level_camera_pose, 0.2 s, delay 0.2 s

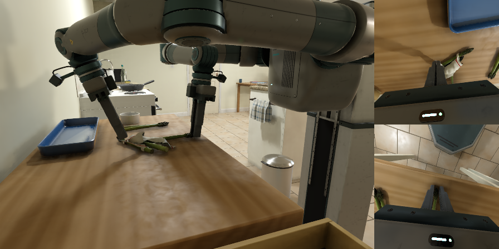R 25 215 742, -13 99 -4, 38 1 -92, 17. L -187 175 599, 33 94 10, -31 0 95, 2. Base. Camera 235, 0 24 97, 100 2 0
R506554436487599496538501408017 L453544400533594510469500595002 B500500500

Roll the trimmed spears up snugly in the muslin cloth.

R510554437487599496538501408015
